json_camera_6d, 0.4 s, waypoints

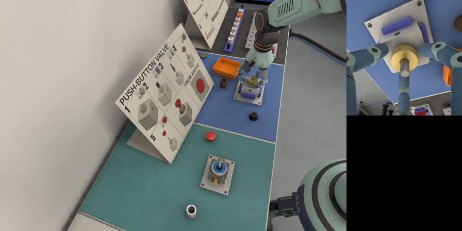R 317 -144 882, 7 60 80, -31 -75 58, 50, tips 0 -33 147, 28 16 147, -29 16 147. Base. Camera 723, -8 -60 -80
{"arm": {"position": [0.317, -0.144, 0.882], "rotation": [-0.948, 0.289, -0.132, -0.310, -0.750, 0.585], "gripper": 0.050, "thumb": [0.000, -0.033, 0.147], "index": [0.028, 0.016, 0.147], "middle": [-0.029, 0.016, 0.147]}, "base": [0.000, 0.000, 0.000]}

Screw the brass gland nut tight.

{"arm": {"position": [0.317, -0.144, 0.882], "rotation": [-0.363, 0.764, -0.533, -0.929, -0.252, 0.271], "gripper": 0.050, "thumb": [0.000, -0.033, 0.147], "index": [0.028, 0.016, 0.147], "middle": [-0.029, 0.016, 0.147]}, "base": [0.000, 0.000, 0.000]}
